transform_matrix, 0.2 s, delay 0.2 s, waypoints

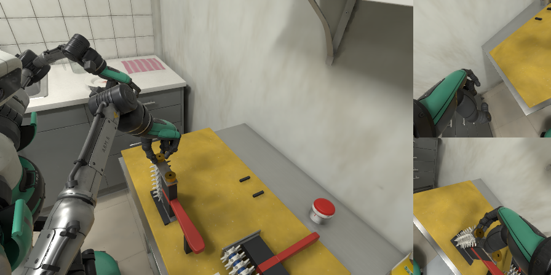R 431 -123 218, -1 1 -100, 94 33 -1, 18, tips 13 28 124, 23 61 125, 7 61 125, -10 41 57, -22 41 51. L 417 217 210, 0 0 -100, -100 0 0, 28, tips 16 -17 107, 16 -77 107, 6 -44 74, -10 -40 66, -22 -39 60. Base. Camera 299 -564 613, 42 69 -59, 87 -49 6
right matrix: -0.333 0.943 -0.014 0.431 0.943 0.333 0.006 -0.123 0.010 -0.011 -1.000 0.218; gripper: 0.018; thumb: 0.013 0.028 0.124; index: 0.023 0.061 0.125; middle: 0.007 0.061 0.125; ring: -0.010 0.041 0.057; little: -0.022 0.041 0.051
left matrix: -0.002 -1.000 0.001 0.417 -1.000 0.002 0.000 0.217 0.000 -0.001 -1.000 0.210; gripper: 0.028; thumb: 0.016 -0.017 0.107; index: 0.016 -0.077 0.107; middle: 0.006 -0.044 0.074; ring: -0.010 -0.040 0.066; little: -0.022 -0.039 0.060
base: 0.000 0.000 0.000

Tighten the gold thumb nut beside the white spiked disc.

right matrix: 0.565 0.825 -0.001 0.430 0.825 -0.565 0.006 -0.120 0.004 -0.004 -1.000 0.218; gripper: 0.003; thumb: 0.019 0.049 0.117; index: 0.022 0.053 0.122; middle: 0.006 0.053 0.122; ring: -0.011 0.042 0.057; little: -0.021 0.040 0.052
left matrix: -0.002 -1.000 0.001 0.417 -1.000 0.002 -0.001 0.219 0.001 -0.001 -1.000 0.211; thumb: 0.016 -0.018 0.107; index: 0.016 -0.076 0.108; middle: 0.006 -0.044 0.073; ring: -0.010 -0.039 0.064; little: -0.021 -0.039 0.060
